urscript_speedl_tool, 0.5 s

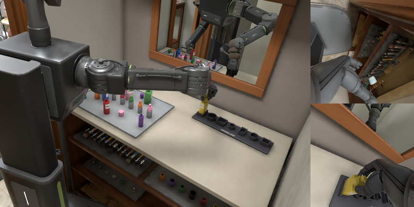R 310 686 1100, -2 100 0, 84 2 54, 21, tips 11 22 105, 21 55 106, 5 55 105, -8 34 49, -18 33 44. L -426 907 940, 90 -22 37, -25 -97 3, 81, tips 13 10 103, 18 -89 104, 3 -90 105, -11 -90 102, -24 -88 86. Base. Camera 1621, 4 56 83, 100 -8 0

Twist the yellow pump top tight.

speedl(in_tool([0.002, 0.000, 0.000, 0.00, 0.01, 1.11]), a=5) # right
rq_move(238) # right
set_thumb([0.002, 0.000, -0.001]) # right
set_index([0.000, 0.000, 0.000]) # right
set_middle([0.000, 0.000, 0.000]) # right
set_ring([-0.001, 0.002, -0.002]) # right
set_little([-0.001, 0.004, -0.005]) # right
speedl(in_tool([0.001, 0.000, 0.000, 0.00, 0.00, 0.00]), a=5) # left
rq_move(0) # left
set_thumb([0.000, 0.000, 0.000]) # left
set_index([0.000, 0.000, 0.000]) # left
set_middle([0.000, 0.000, 0.000]) # left
set_ring([0.000, 0.000, 0.000]) # left
set_little([0.000, 0.000, 0.000]) # left
set_base([0.000, 0.000, 0.000])
